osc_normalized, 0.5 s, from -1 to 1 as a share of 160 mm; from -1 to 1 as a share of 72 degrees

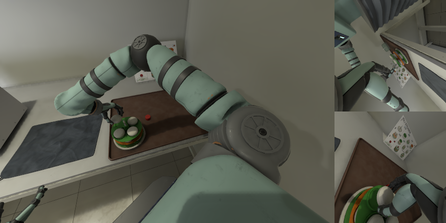R 475 -114 1130, -18 -8 -98, 40 -92 0, 43, tips 13 10 104, 18 66 105, 4 66 105. L 369 225 1140, 90 -38 -21, 39 92 0, 81, tips 13 10 103, 18 -89 104, 3 -90 105. Base. Head -44 47. Camera 54 -52 1550, 49 -48 -73, -69 -72 1

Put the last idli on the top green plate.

[0.000, -0.002, -0.029, 0.001, -0.002, -0.006, 0.29, 0.000, 0.000, 0.000, 0.000, 0.000, 0.000, 0.000, 0.000, 0.000, 0.000, -0.002, 0.000, 0.000, 0.000, 0.000, -1.00, 0.000, 0.000, 0.000, 0.000, 0.000, 0.000, 0.000, 0.000, 0.000, 0.000, 0.000, 0.000, 0.000, 0.000]
